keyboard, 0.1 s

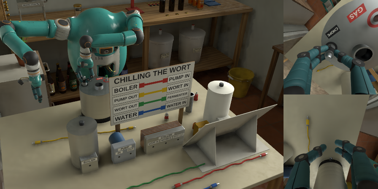R -524 905 1325, 0 100 0, -49 0 87, 21, tips 0 -20 146, 12 19 147, -12 18 146. L -302 872 1471, -12 99 3, 95 12 -27, 11, tips 0 15 145, 12 -14 146, -12 -13 146. Base. Camera 1877, 1 55 84, 100 -2 0

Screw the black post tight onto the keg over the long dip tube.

L> x11 thumb 0 -2 -1 index 0 2 -1 middle 0 1 -1
